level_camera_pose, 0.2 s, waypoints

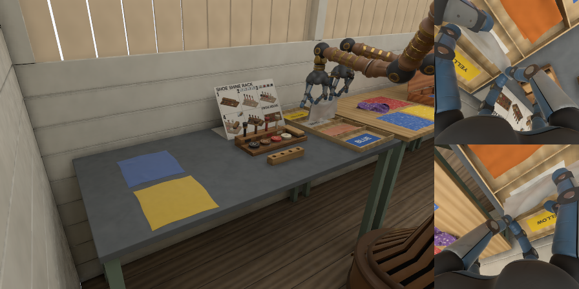R 732 461 1687, -1 100 0, -72 0 70, 0, tips 0 3 177, 115 0 177, 0 21 176, -116 0 177. L 555 473 1584, 0 100 0, 64 0 -77, 0, tips 0 9 177, 115 0 177, 0 -10 177, -124 0 174. Base. Camera 640, -1 42 91, 100 1 0
R683615672499600500428500570000t500500500i500500500m500500500r500500500 L639618646500600500564500423000t500500500i500500500m500500500r500500500 B500500500

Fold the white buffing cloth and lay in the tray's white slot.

R685617668500600500428500570000t500505497m500494497r499500499 L641620642500600500564500423000t500494496m500509495r494500496
